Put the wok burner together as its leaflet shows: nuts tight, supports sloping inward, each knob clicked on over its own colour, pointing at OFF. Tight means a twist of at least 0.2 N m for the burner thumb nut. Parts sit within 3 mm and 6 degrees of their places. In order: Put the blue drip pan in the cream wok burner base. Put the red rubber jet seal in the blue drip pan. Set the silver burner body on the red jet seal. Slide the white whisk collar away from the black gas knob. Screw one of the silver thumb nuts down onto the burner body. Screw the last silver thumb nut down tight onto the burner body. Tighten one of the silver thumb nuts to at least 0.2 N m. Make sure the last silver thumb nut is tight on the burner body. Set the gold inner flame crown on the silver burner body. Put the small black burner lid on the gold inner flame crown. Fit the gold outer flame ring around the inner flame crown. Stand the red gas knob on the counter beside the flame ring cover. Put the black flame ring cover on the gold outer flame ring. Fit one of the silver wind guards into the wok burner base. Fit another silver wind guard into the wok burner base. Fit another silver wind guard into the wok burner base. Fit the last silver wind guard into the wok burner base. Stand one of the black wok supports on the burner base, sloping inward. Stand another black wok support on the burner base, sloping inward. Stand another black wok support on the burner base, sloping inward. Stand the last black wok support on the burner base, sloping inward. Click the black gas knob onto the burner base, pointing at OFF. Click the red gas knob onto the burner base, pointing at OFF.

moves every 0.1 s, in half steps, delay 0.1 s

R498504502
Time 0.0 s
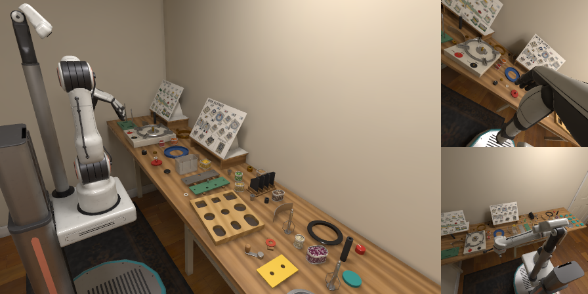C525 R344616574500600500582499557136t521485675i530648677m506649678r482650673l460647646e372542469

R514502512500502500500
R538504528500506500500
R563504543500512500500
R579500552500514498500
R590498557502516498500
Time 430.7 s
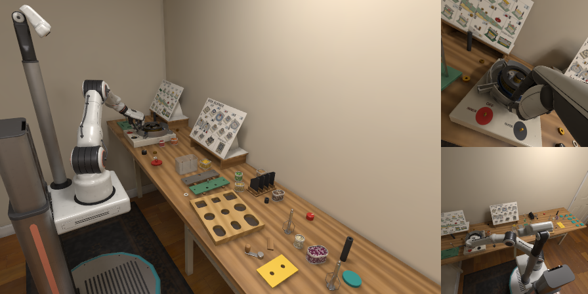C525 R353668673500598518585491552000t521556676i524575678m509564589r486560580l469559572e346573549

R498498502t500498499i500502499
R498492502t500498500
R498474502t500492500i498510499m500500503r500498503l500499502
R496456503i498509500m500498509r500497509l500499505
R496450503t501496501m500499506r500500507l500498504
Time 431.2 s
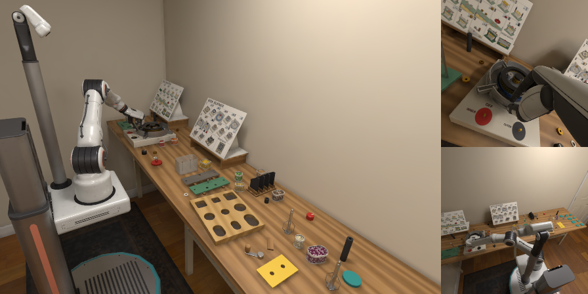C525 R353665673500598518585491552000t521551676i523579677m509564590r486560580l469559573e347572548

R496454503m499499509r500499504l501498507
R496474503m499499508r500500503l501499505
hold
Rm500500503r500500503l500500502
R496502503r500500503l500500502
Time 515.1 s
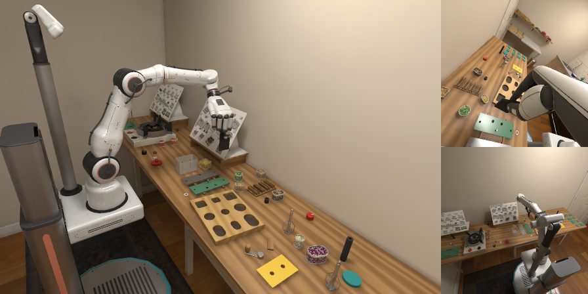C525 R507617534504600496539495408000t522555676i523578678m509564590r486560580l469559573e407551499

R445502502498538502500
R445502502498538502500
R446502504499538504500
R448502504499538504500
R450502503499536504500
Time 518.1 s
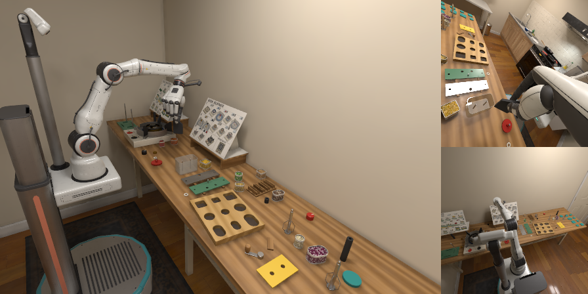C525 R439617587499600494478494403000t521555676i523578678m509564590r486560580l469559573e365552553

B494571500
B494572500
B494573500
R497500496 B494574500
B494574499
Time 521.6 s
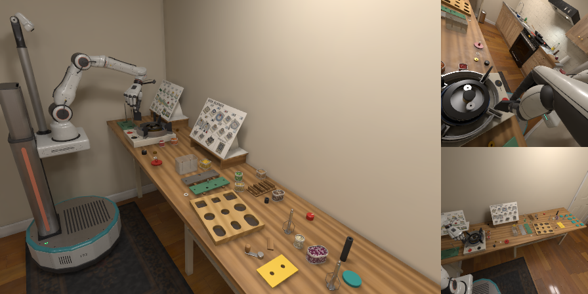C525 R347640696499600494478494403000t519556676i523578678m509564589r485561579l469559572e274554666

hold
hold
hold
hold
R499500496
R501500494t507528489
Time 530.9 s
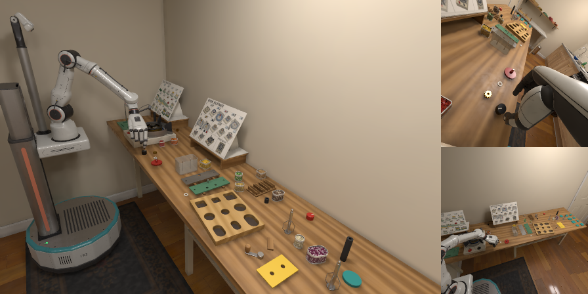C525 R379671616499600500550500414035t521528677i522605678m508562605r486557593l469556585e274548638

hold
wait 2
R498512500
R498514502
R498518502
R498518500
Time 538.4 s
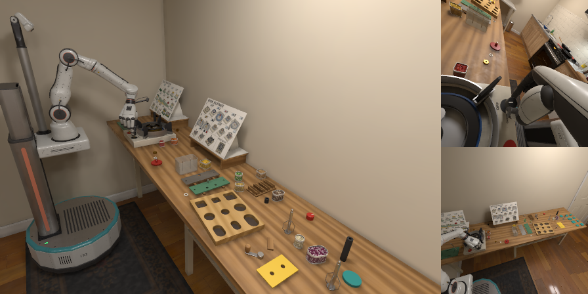C525 R351666656500600500509500400014t521543677i522592678m509564589r486560579l469559572e266547649

R500522498
R500522498
R500522500
R498522500
R498522498
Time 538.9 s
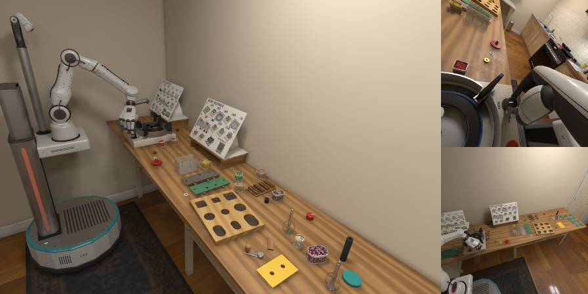C525 R351670656500600500509500400014t521543677i522592678m509564589r486560579l469559572e268547649

R498522498
hold
hold
hold
R500510498
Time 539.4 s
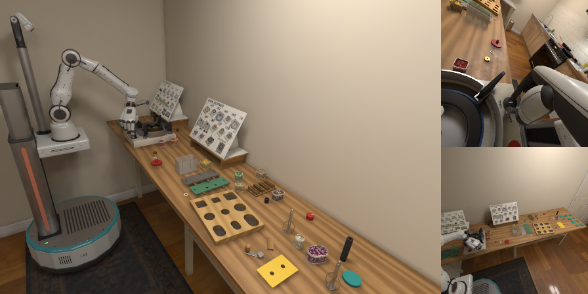C525 R351671656500600500509500400014t522543677i522591678m509564589r486560579l469559572e269547650

hold
hold
hold
hold
hold
R499510496
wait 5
R498508498t501510498i501491498
Rt500501500i500499500
R500506498t500499500i500501500
Rt500499500i500501500
R500506498t500499500i500502500
R500500498t500498500i500503500
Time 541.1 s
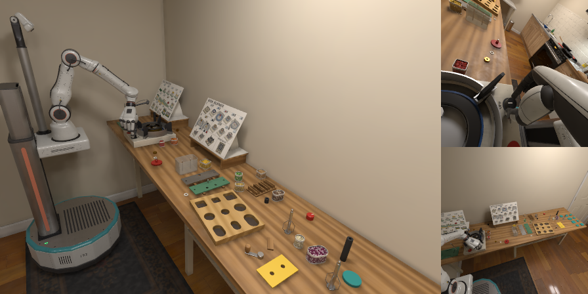C525 R351671656500600500509500400018t522539677i522593678m509564589r486560579l469559572e268547650

R498482498t500493499i500506500m500497504r500500504l501498505
R498464498m500499505r500498505
R498458500t500497500m500500508r500497510l501498508
R498466500i499501500m500500509r500499506
R498486500m500501506r500500505l500500504
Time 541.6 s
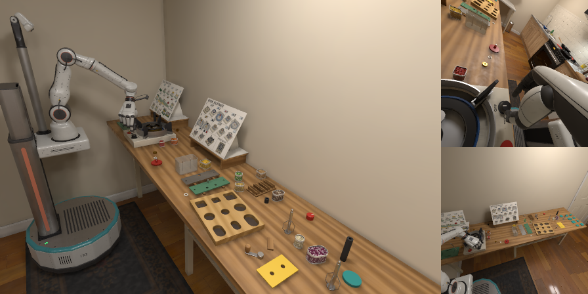C525 R351661656500600500509500400027t522533677i522599678m509563597r486557588l469556579e264546647

Rm500500503r500500503l500500502
Rm500500503r500500503l500500502
Rr500500503l501500502
R500506498t500498500i500501500m500500503r500499502l501499502
R502482498t500494500i500505500m500500502
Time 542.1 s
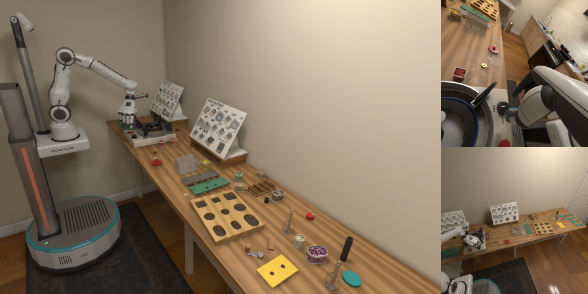C525 R351659656500600500509500400026t522533677i521600678m509562603r486558593l470556584e262545647

R506456499m500500502
R520438500500494500500
R543434502500486500500
R571458507500478500500
R594490511500472500500
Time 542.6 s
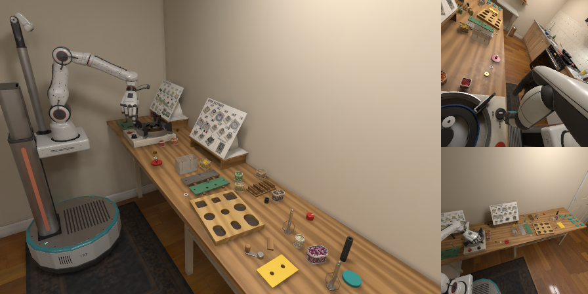C525 R358642657500600500516500401034t521528677i521605678m509562605r486557594l470555584e259544645

R604508513500470500500
R604512511500470498500
R606512511499468496500
R606512511499468496500
R607512509501468496500
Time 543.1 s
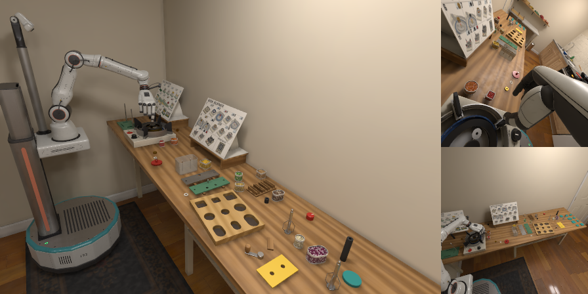C525 R386641660499600499543500410034t522528677i522605678m509562605r486557594l470555584e274549649

R607512509501468496500
R608512510501468496500
R608502512501468496500
R604502511501470496500
R596504511501472496500
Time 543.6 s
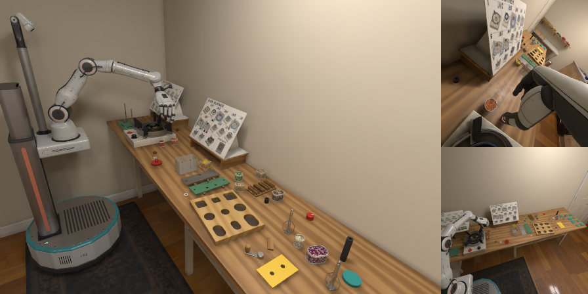C525 R415642663498600499567501426035t522528677i522605678m509562605r486557594l470555584e291559653

R575504510501476494500
R552502507503484493500
R525500503503492495500
hold
hold
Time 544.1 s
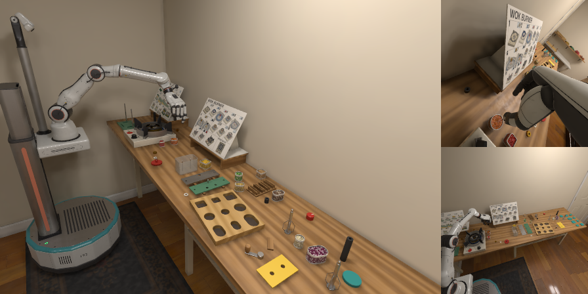C525 R430643665499600500578500437035t522528677i522605678m509562605r486557594l470555584e302568653

hold
R498502500500500498500
hold
B500499500
B500496500
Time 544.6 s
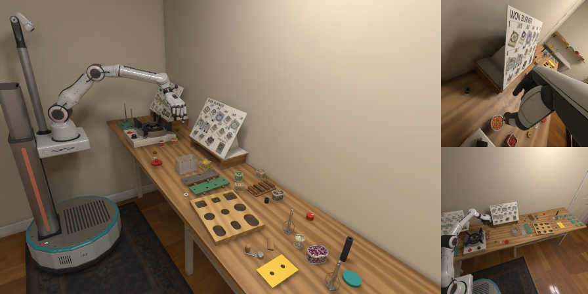C525 R430643665500600499578499438035t522528677i522605678m509562605r486557594l470555584e302568653

B501491500
B501486500
B501482500
B502478500
B502473500
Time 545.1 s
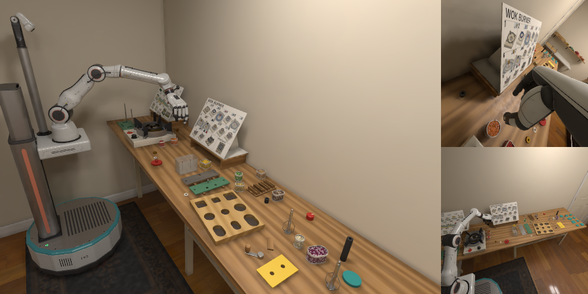C525 R435643660501600499578499437035t522528677i522605678m509562605r486557594l470555584e305568649

B502469501
R497502496 B503464501
B503460500
B503456500
B504453500
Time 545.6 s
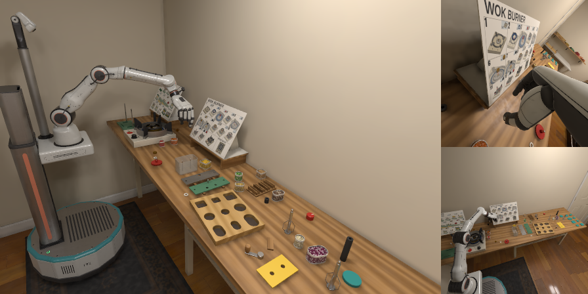C525 R447643646501600499578499438035t522528677i522605678m509562605r486557594l470555584e317568635

B504450500
B504446500
B504443501
B505440501
B505437500
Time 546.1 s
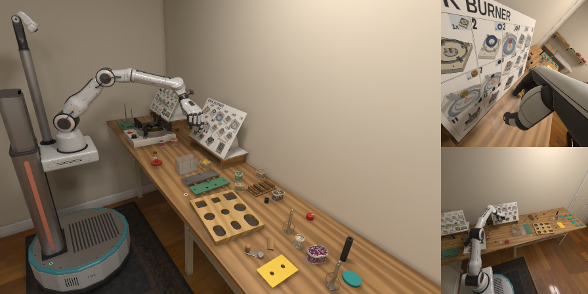C525 R467643621501600499578499438035t522528677i522605678m509562605r486557594l470555584e339568608

B505436500
B505432501
B505430501
B505428500
B506428500
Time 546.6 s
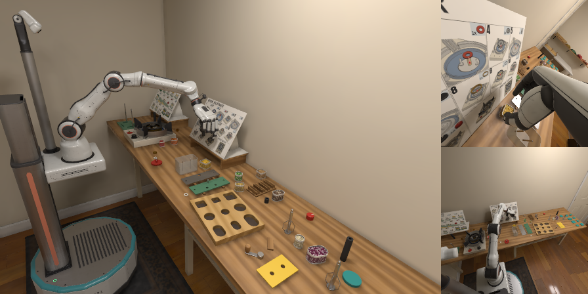C525 R489643595500600499578499438035t522528677i522605678m509562605r486557594l470555584e358568586

B506426501
B506426501
B505426500
B505426500
B506425500
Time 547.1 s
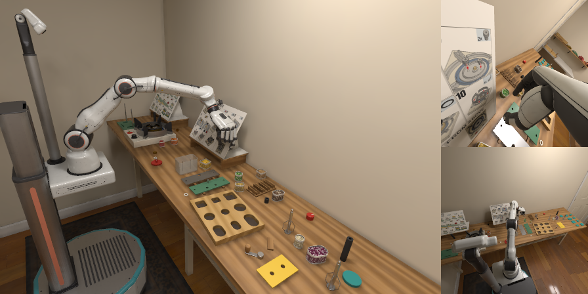C525 R514643564500600499578499438035t522528677i522605678m509562605r486557594l470555584e383568555

B506425501
B506427501
B505428500
B505429500
B505430501
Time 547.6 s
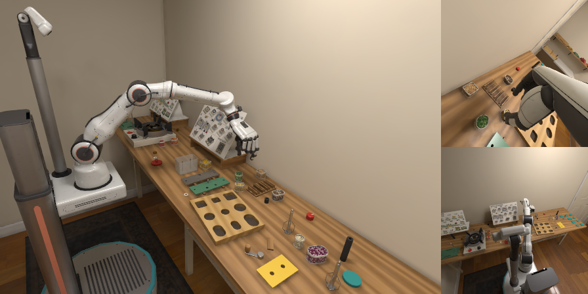C525 R540643534500600500579499438035t522528677i522605678m509562605r486557594l470555584e409568524

B505431501
B505434500
B505435500
B505439500
B505443501
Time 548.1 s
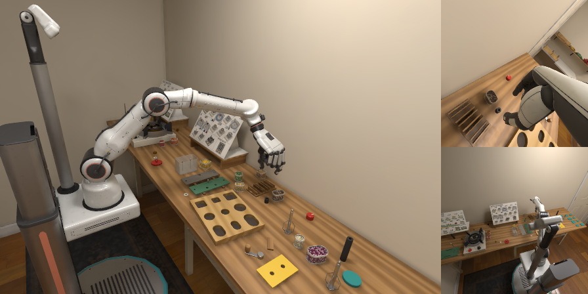C525 R565643504500600501579500438035t522528677i522605678m509562606r486557594l470555584e432567495

B504446501
B504448500
B504450500
B503453500
B503458500
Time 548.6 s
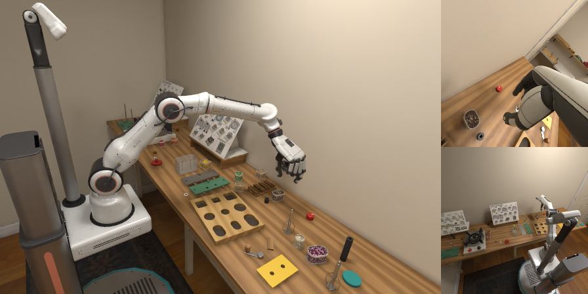C525 R583643484500600500579499438035t522528677i522605678m509562606r486557594l470555584e450566474

B503463500
B503466501
B502470501
B502475500
B501479500
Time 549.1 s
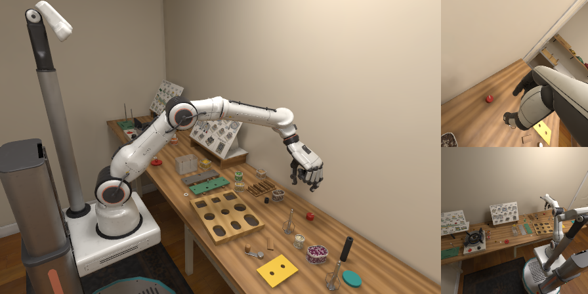C525 R595643469500600500579500439035t522528677i522605678m509562606r486557594l470555584e463566458

B501484500
B501489500
B501493500
hold
hold
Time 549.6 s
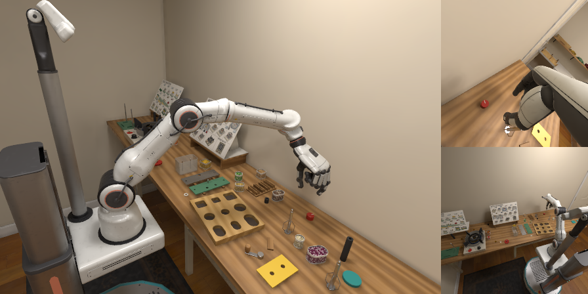C525 R599643464500600500579499439035t522528677i522605678m509562606r486557594l470555584e468566452

hold
R519500513500498500500
R541504525500496500500
R550522529500496500500
R544540526500496498500
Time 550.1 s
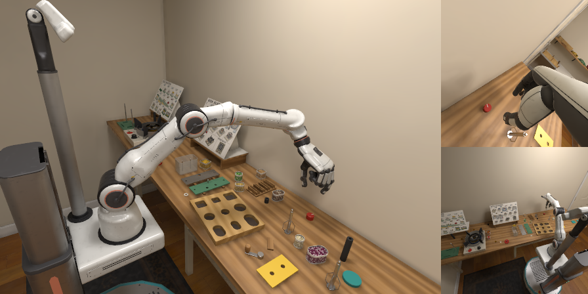C525 R605643468500600500580500440035t522528677i522605678m509562606r486557594l470555584e473571454

R528554517
R507562507
R498564502
R494562503
R494564503
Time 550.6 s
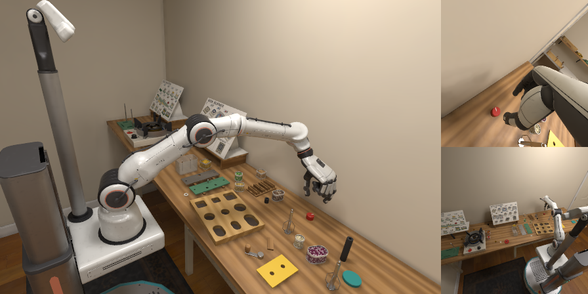C525 R611659470500600499581499441035t522528677i522605678m509562606r486557594l470555584e480581457

R496564503
R496556501
R496546501
R496526501
R496508501
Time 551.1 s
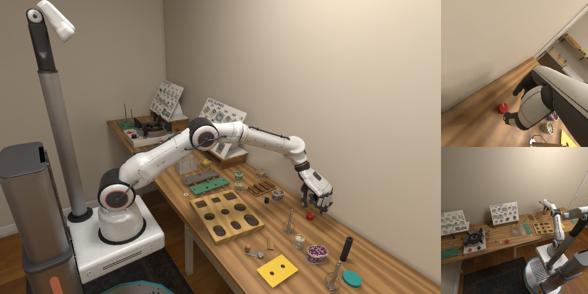C525 R611674471500600499581499441035t522528677i522605678m509562606r486557594l470555584e482584457

hold
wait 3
R494498501
R494494501
R492492501
hold
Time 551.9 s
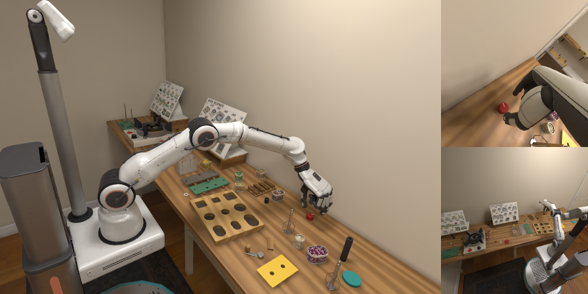C525 R611673471501600500581499441035t522528677i522605678m509562606r486557594l470555584e482584457

hold
R496502501
R496500501
hold
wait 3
R497520505500498502500
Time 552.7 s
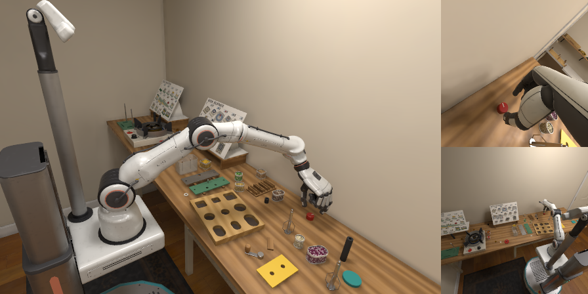C525 R611672471501600500581499441035t522528677i522605678m509562606r486557594l470555584e482584457

R495538507
R497548507500498500500
R497538505
R494534503
R494526503
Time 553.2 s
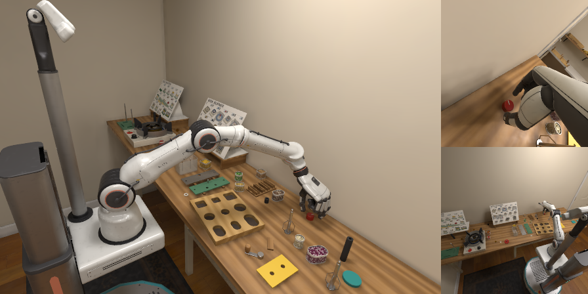C525 R611681472500600500582500442035t522528677i522605678m509562606r486557594l470555584e484587458

R494516501
hold
R496500501500500500500
hold
hold
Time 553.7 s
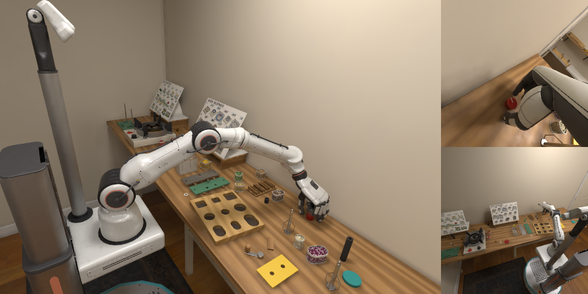C525 R611684472500600500582500442035t522528677i522605678m509562606r486557594l470555584e484588458

Rt500506500i500496500
Rt500508500i500494500
Ri500494500
Rt500506500i500494500
Rt500505500i500494500
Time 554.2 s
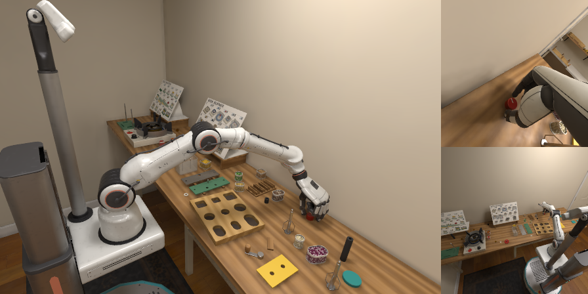C525 R611684472500600500582500442024t522535677i522599678m509562605r486557594l470555584e484588458

Rt500505500i500494500
Rt500505500i500493500
Rt499505500i500493500
Rt500504499i500495499
Rt500511496i501488496m500500497r500501497l500501498
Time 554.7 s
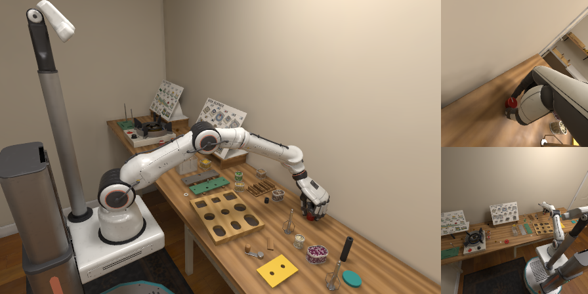C525 R611684472500600500582500442015t521540678i522592679m509562605r486557594l470555584e484588458

Rt502519494i503482494m500499495r500500496l501500496
Rt502521494i503481494r500500496l501501496
Rt502522494i503481494m500500495r500500496l501501496
R496496501m500500495r500500496l501501497
R496476501t502521494m500500496r500501496l500501497
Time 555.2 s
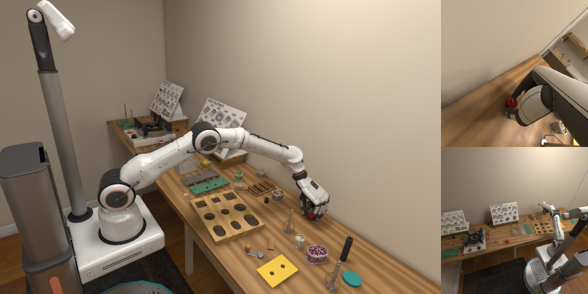C525 R611684472500600500582500442014t522541676i522590678m509562599r486557588l470557579e484588458

R496452501m500500496r500501496l500501497
R496438501m500500496r499501496l500501497
R498436500m500500496r499501496l500501497
R498436500m500500496l500501497
R496436501
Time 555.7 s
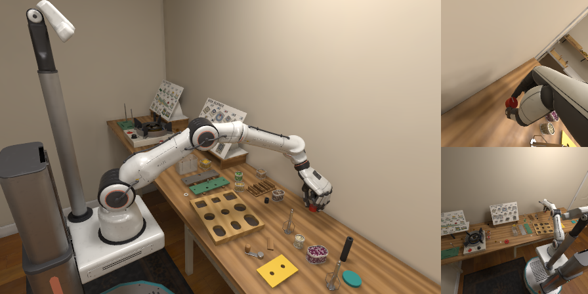C525 R611670472500600500582500442013t522542676i522590678m510562592r486558582l469559574e482585458

R494436501m499502498r500502498
R492436501
R489436504
R481436508500498500500
R468440516
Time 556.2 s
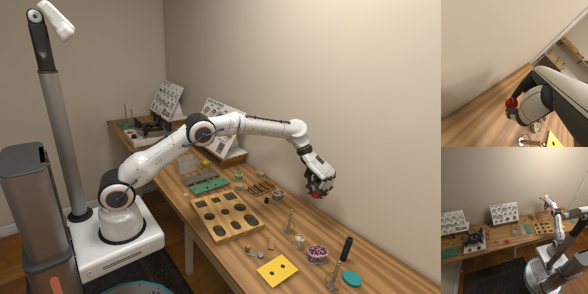C525 R610653473500600500582500442014t522542676i522590678m509564589r486560580l469559572e479580457

R454444525500498500500
R436456538498496502500
R421470547498496502500
R411488555500496502500
R405500560500494502500
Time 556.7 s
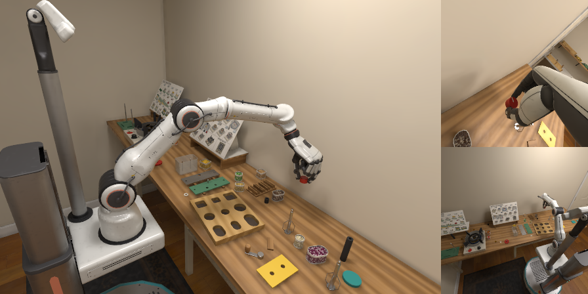C525 R595641482501600500584499445014t522542676i522590678m509564589r486560580l469559572e468568458

R405504560498494502500
R405502560498494502500
R407502558500494502500
R405502560
R405502560501496504500
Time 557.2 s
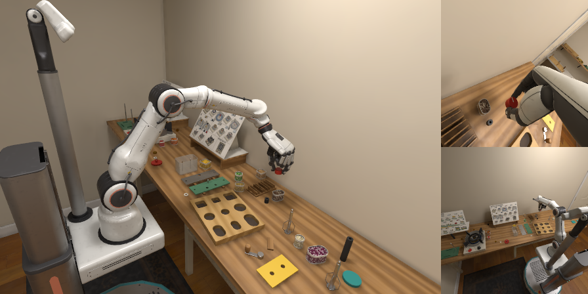C525 R570640498502600500587499450014t522542676i522590678m509564589r486560580l469559572e451556458

R408502562499494504500
R407502558498494502500
R405502558500494502500
R405502556501494504500
R407504556501494504500
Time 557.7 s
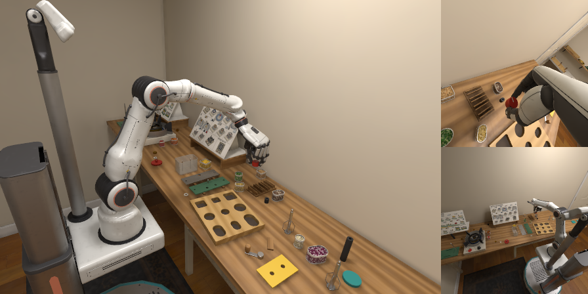C525 R542640515501600500589499455014t522542676i522590678m509564589r486560580l469559572e436550458

R409504556501494504500
R407502556499494504500
R405500558498494502500
R407502560500494502500
R408502562
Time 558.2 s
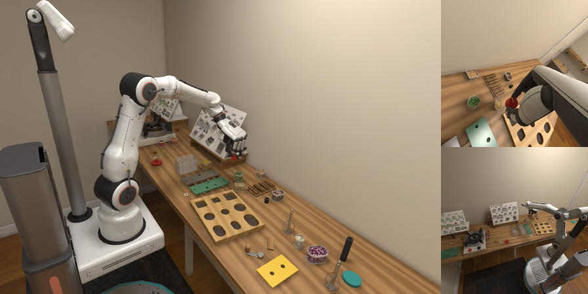C525 R520640529502600500591498459014t522542676i522590678m509564589r486560580l469559572e429548459

R408502562501494504500
R408504564
R406504562501494504500
R408504562498494502500
R408504562498494502500
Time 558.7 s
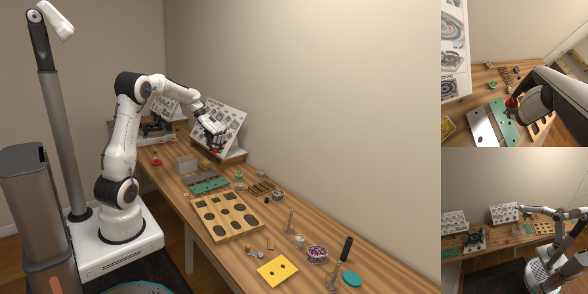C525 R495640545501600500593499464014t522542676i522590678m509564589r486560580l469559572e423548463

R408504562500494502500
R408500562501494504500
R407500560501494504500
R407502560500494502500
R405502560500494502500
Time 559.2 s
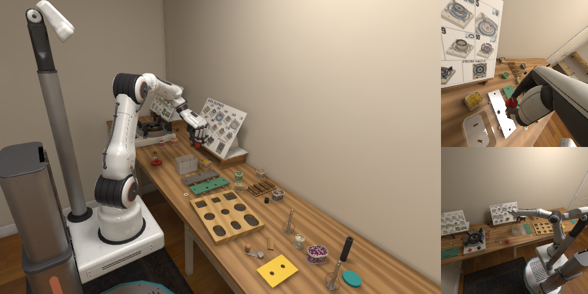C525 R470639561501600500595499469014t522542676i522590678m509564589r486560580l469559572e418551470

R407500560500494502500
R409500560500494502500
R407502560500494502500
R408504562500494502500
R408504562500494502500
